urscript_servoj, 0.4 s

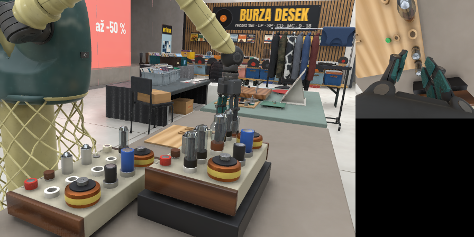R joints 120 -1 23 80 -28 -45 -20, 850 -17 149, -1 0 -100, 80 -60 0, 45. Torso joints 723. Base. Camera 941 -1129 409, -25 94 -25, 96 27 4
servoj([2.0866, -0.0185, 0.3964, 1.3986, -0.4842, -0.7895, -0.3525])
rq_move(152)
set_torso([0.723])
set_base([0.000, 0.000, 0.0000])

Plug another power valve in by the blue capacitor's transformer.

servoj([2.0615, -0.0194, 0.4067, 1.3810, -0.5099, -0.7807, -0.3346])
set_torso([0.722])
set_base([0.000, 0.000, 0.0002])
